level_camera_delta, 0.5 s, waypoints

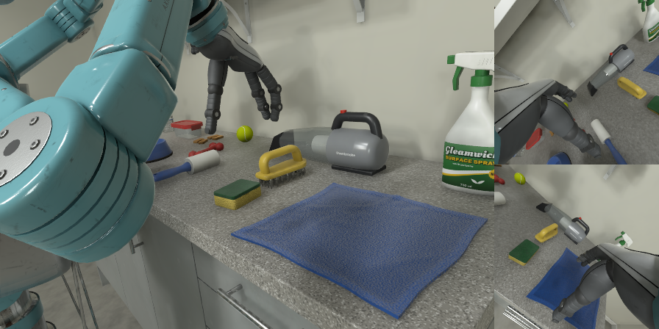R -17 80 509, -3 100 3, 76 1 65, 96, tips 15 -12 123, 21 106 124, 4 106 125. L -172 -53 844, 0 100 0, -77 0 -64, 96, tips 15 12 123, 21 -106 124, 4 -106 125. Camera 291, -3 29 96, 99 11 0

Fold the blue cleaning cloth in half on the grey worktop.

R555583665515490523500 L500500500
